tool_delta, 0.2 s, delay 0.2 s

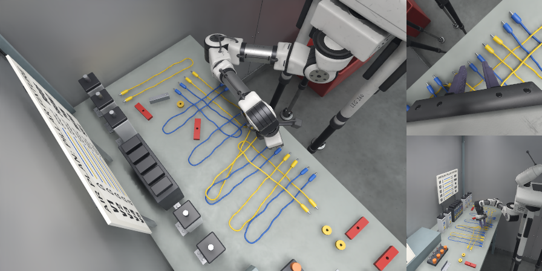R 225 866 351, 40 92 7, 17 0 -98, 34. Base. Camera 1846, -3 92 39, 100 3 0

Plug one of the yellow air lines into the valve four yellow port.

R474443503531510438490 B500500500
